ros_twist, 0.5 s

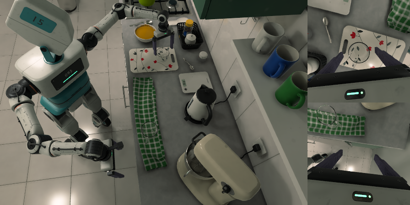R 648 -172 171, 22 22 -95, 71 -71 0, 128. L 352 633 111, 16 -6 -99, -39 -92 0, 128. Camera 898 -325 1237, -26 43 -86, 80 59 5

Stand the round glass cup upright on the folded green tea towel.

right_twist: {linear: {x: 0.000, y: 0.000, z: 0.000}, angular: {x: 0.00, y: 0.00, z: 0.00}}
right_gripper: {position: 0.128}
left_twist: {linear: {x: -0.005, y: 0.003, z: -0.103}, angular: {x: 0.00, y: 0.00, z: 0.00}}
left_gripper: {position: 0.128}
